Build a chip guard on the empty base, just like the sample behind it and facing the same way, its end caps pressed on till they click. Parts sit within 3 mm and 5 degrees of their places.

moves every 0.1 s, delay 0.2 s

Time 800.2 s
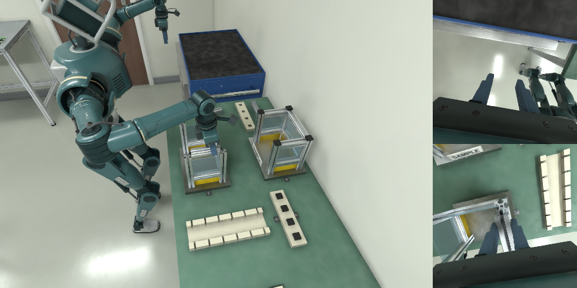C546 R499663399514599503521500402025e427613359 L425655606500600500516500401043e356627613

R500505500
R500505500
R500505500
R500505500
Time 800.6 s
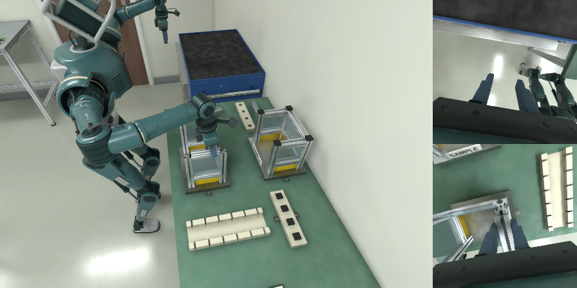C546 R498666399514599503521500402025e426614358 L425655606500600500516500401043e356627613

R500505500
R500505500
R500506500
R500506500
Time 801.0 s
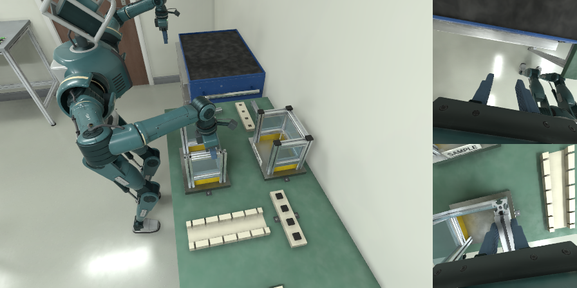C546 R499668399514599503521500402025e426615358 L425655606500600500516500401043e356627613

R500505500
R499504500e500496501
R499503500e500496501
Re500500500
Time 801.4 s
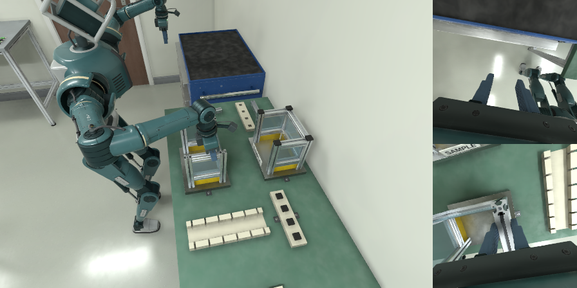C546 R499671399514599503521500402025e427616358 L425655606500600500516500401043e356627613

hold
hold
R500500500
hold
hold
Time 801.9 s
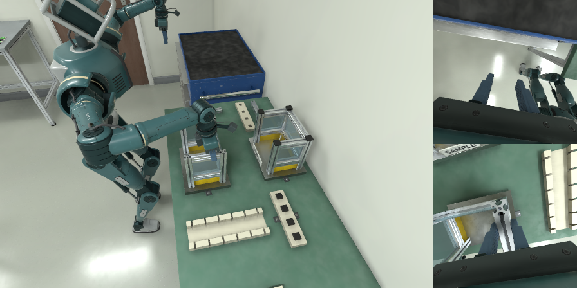C546 R499671399514599503521500402025e427615358 L425655607500600500516500401043e356627613

hold
R500500500500500500518
hold
hold
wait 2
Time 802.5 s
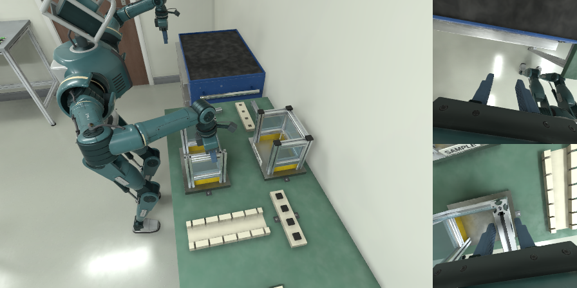C546 R498671399514599503521500402041e426615358 L425655606500600500516500401043e356627613

R500490500
R501479502500500500503
R501478518
R502485537500499500503
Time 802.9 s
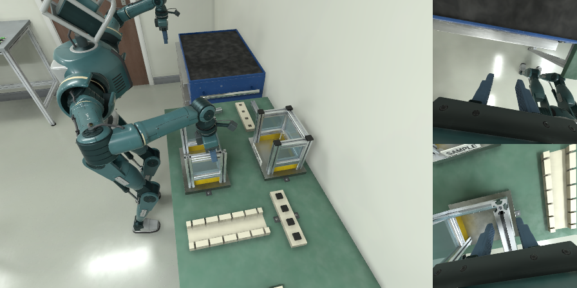C546 R499668399514599503521500402043e426614358 L425655606500600500516500401043e356627613

R502493548500498500500
R502498551500498501500e524484524
R502500552500498501500e525485527
R502499552500498500500e524487529
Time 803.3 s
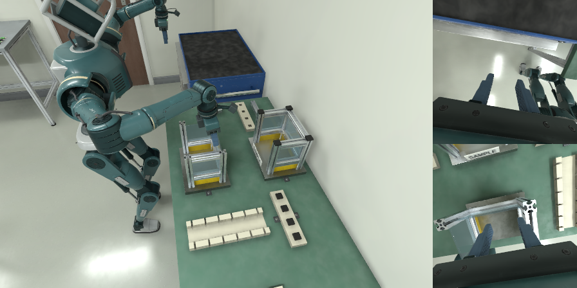C546 R499662416514599503523500403049e433610364 L425655607500600500516500401043e356627613

R502500552500497500500e523489530
R502500552501497499504e523491533
R502500552501498500500
R502500551500498500500
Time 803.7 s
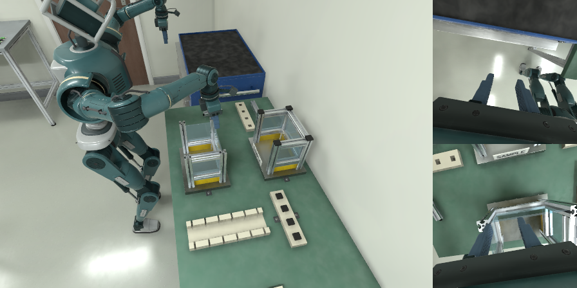C546 R500662439514599503527500404049e444603377 L425655606500600500516500401043e356627613

R502505551500498500497
R502510550501498499500
R502518547501498499500
R502525544500498500500e515509538
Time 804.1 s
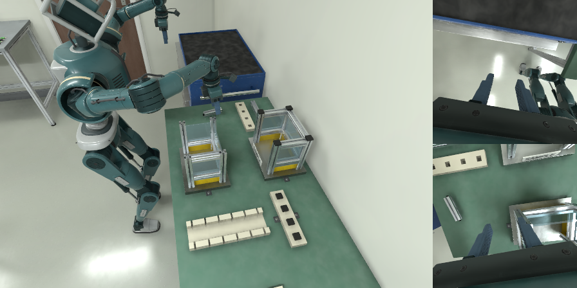C546 R500663462513599504529500404050e453601394 L425655607500600500516500401043e356627613

R502529542500498500500e513511538
R502530541501498499500e511513538
R501531541501498499500
R501531541500498500500
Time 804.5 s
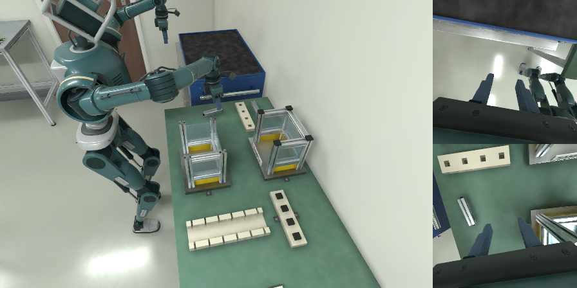C546 R501675481513599504532500405050e460605411 L425655607500600500516500401043e356627613

R502530541500498500500
R502530542500498499500
R501530542500498499500
R501529540
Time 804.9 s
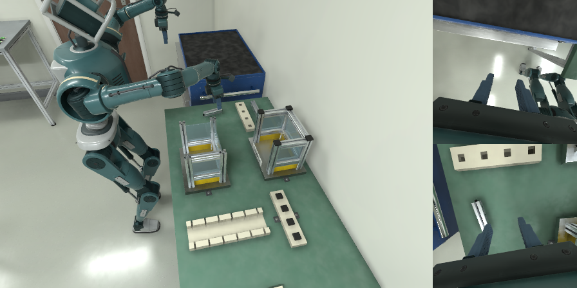C546 R502688500513599505535500406050e463614429 L425655607500600500516500401043e356627613

R502525534501498499500
R502519526
R501510514
hold
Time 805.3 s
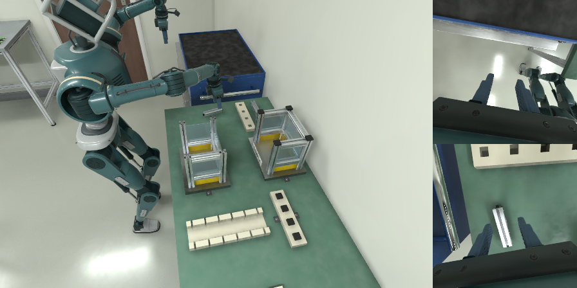C546 R502700516513599505538500407050e461625448 L425655607500600500516500401043e356627613

hold
R501499499500500500500
hold
R500503501
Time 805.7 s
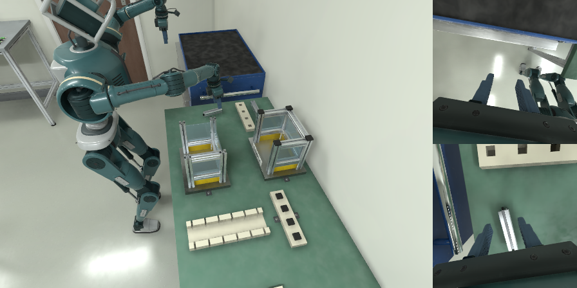C546 R502702518514599506538500407050e459628452 L425655606500600500516500401043e356627613

R499512500
R499519499
R500521500
R500520500
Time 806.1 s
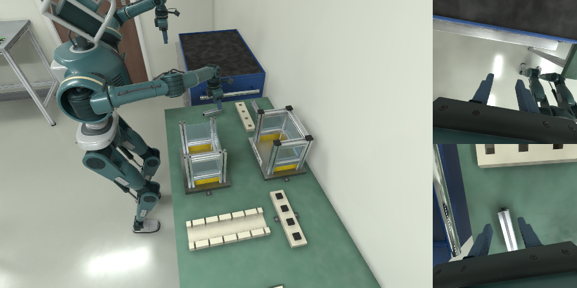C546 R502705518513599506538500407050e459630452 L425655607500600500516500401043e356627613

R500518500
R500513500
R500506500
hold
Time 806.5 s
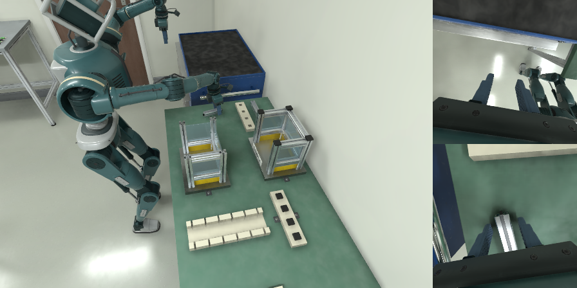C546 R502713518513599505538500407050e458635454 L425655606500600500516500401043e356627613

hold
R500500500500500500460
R500500500500500500460
R500500500500500500460
R500500500500500500460
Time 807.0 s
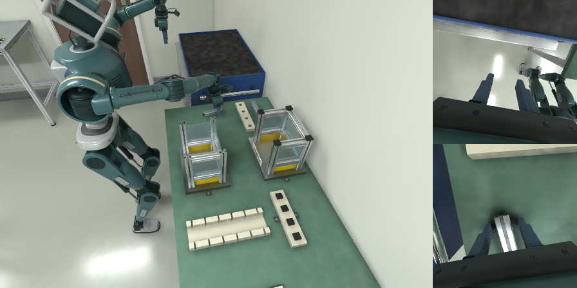C546 R502714518513599506538500407050e458636454 L425655606500600500516500401043e356627613

hold
hold
hold
hold
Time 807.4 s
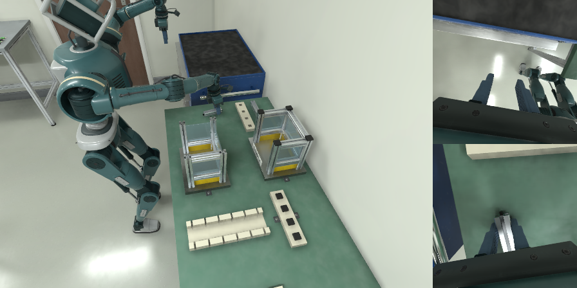C546 R502714518513599506538500407025e458636454 L425655606500600500516500401043e356627613

R499487498
R499473493
R497466479500502500500
R493467466500503501500
R493467459500503501500
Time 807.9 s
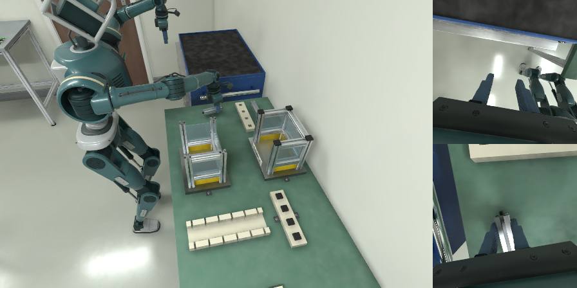C546 R502709517514599506538500407025e460632451 L425655607500600500516500401043e356627613

R492467457500503501500
R492467458499503501500e498467456
R492467458499503501500
R492467457499503500500
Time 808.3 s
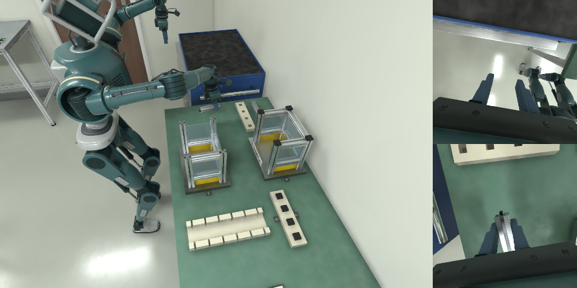C546 R499694501514599506534501406025e463617431 L425655606500600500516500401043e356627613

R492467457500503500500
R493467457500503501500
R493467458500503501500
R492467458499503501500
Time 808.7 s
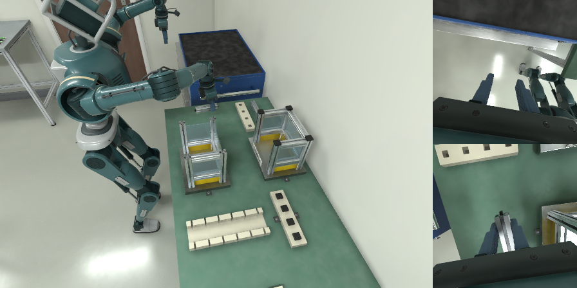C546 R495679482515599505530500404025e460605412 L425655607500600500516500401043e356627613

R492469458499503501500
R492476455500503500500
R492485453500503500500
R493493460499503501500e480500469
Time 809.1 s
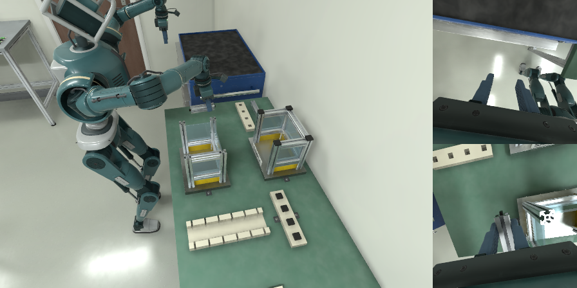C546 R492665464514599504525500403025e452599394 L425655607500600500516500401043e356627613

R495498472499502501500e486500480
R497500486
R499500495
hold
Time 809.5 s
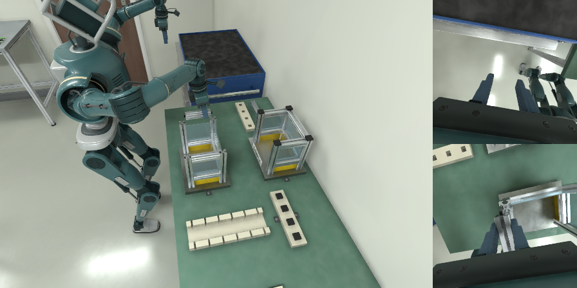C546 R489661447515599504521500402025e444599380 L425655606500600500516500401043e356627613

hold
hold
R500502500500501500500
R501505500
R501506500
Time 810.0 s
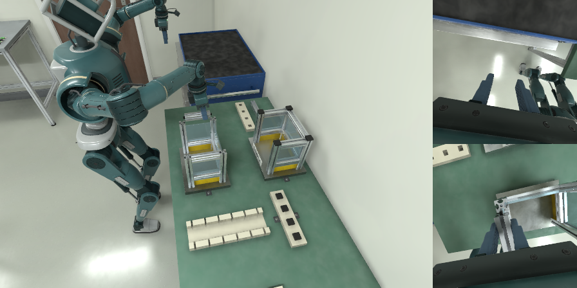C546 R489661445514599503521500402025e443599379 L425655606500600500516500401043e356627613

R500505500
R499505500
R500505500
R500505500
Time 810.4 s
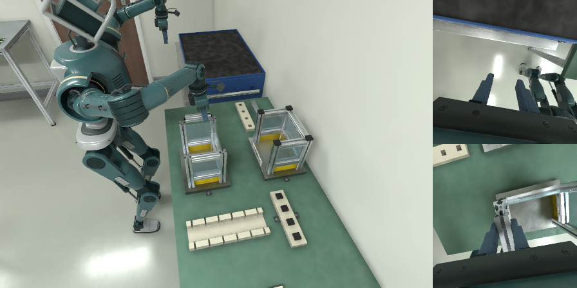C546 R489664445514599503521500402025e444600379 L425655606500600500516500401043e356627613

R500505500
R500505500
R500505500
R500505500
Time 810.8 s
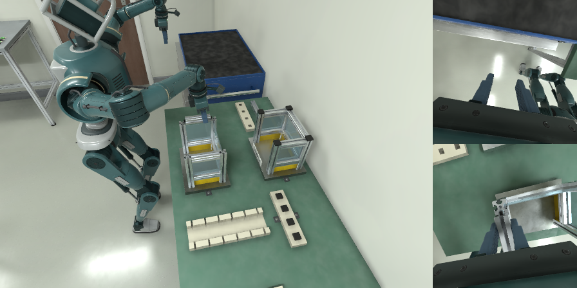C546 R489666445514599503521500402025e444601379 L425655606500600500516500401043e356627613

R500506500
R500506500
R500505500
R500505500
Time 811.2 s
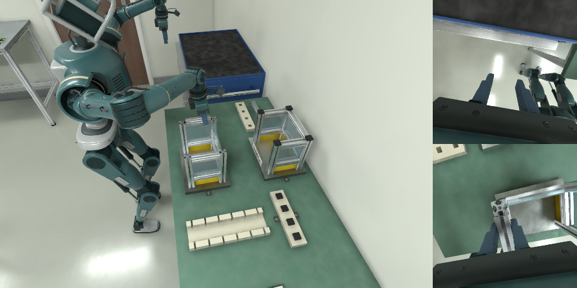C546 R489669445514599503521500402025e445602379 L425655606500600500516500401043e356627613

R500505500
hold
hold
hold
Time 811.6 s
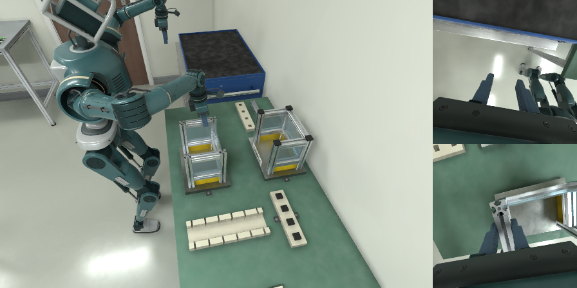C546 R489671445514599503521500402025e445603379 L425655606500600500516500401043e356627613

R500500500500500500518 L506500499500505501500
R500498500 L512500498501510502504
R500487500 L517500497502513502500
R496476502 L520500497502516503500
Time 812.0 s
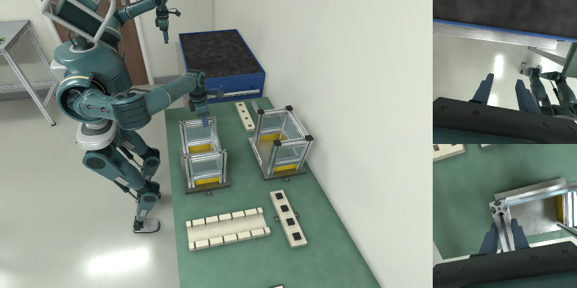C546 R489671445515599503521500402030e445603379 L426655606499600500510500401043e357627613

R481475508499496502500 L521499497502518503500
R465480515498491504500e495486504 L522499497502518503500
R457485519498489505500e497486506 L522499497502517503500
R454489519498489506500e499488507 L522499497502517503500
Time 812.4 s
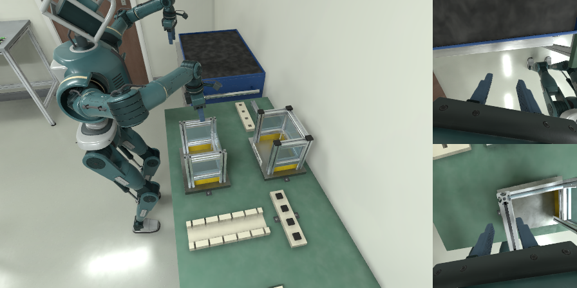C546 R483662448512599503525500403043e444600379 L435655605496600504485503401047e368628614

R453490519498489506500e500488509 L522499497503518503500
R454491519499489506500e501489511 L522500497502518503500
R463493516499491505500 L522500497502518503500
R474495511499494504500 L522500497502518503500
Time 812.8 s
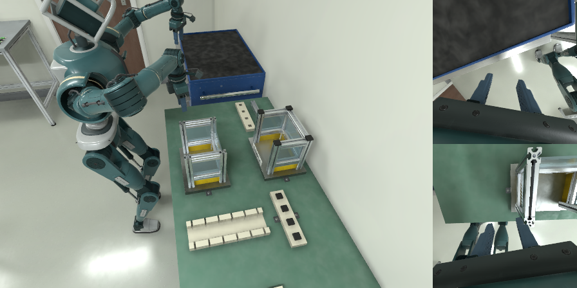C546 R463657456505600501541499409043e443594382 L445655604492599508459504409047e380627614

R486497506 L522499496502517503500
R496499502500499501500 L522499496502517503504
L522500497502518502500e519489493
R500500500 L522500497502518503500e516487493
